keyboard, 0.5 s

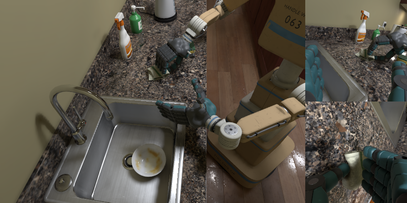R 10 730 845, -64 70 -31, -65 -71 -26, 28, tips 0 -29 180, 43 26 183, 14 26 183, -14 26 183, -43 26 183. L 64 659 567, -57 11 81, 78 -23 58, 156, tips 0 97 180, 43 -93 183, 14 -93 183, -14 -93 183, -43 -93 183. Camera 1650, -6 77 64, 100 8 0

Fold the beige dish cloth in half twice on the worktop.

R> r1 w1 z22 thumb 0 -6 0 index 0 6 0 middle 0 6 0 ring 0 6 0 little 0 6 0
